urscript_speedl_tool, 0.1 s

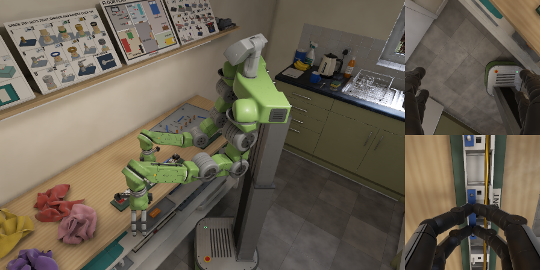R -258 1134 1129, -1 100 0, 79 1 -61, 0, tips 18 -5 145, 18 7 145, -18 7 146, -18 -8 146. L -196 922 662, 0 100 0, -4 0 100, 126, tips 18 74 147, 18 -74 147, -18 -74 147, -18 74 147. Base. Camera 2068, 3 60 80, 100 -5 0

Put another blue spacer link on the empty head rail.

speedl(in_tool([0.000, 0.000, 0.021, 0.00, 0.00, 0.00]), a=5) # right
rq_move(254) # right
set_thumb([0.000, 0.000, 0.000]) # right
set_index([0.000, 0.000, 0.000]) # right
set_middle([0.000, 0.000, 0.000]) # right
set_ring([0.000, 0.000, 0.000]) # right
speedl(in_tool([0.000, 0.000, 0.000, 0.00, 0.00, 0.00]), a=5) # left
rq_move(0) # left
set_thumb([0.000, 0.000, 0.000]) # left
set_index([0.000, 0.000, 0.000]) # left
set_middle([0.000, 0.000, 0.000]) # left
set_ring([0.000, 0.000, 0.000]) # left
set_base([0.000, 0.000, 0.00])
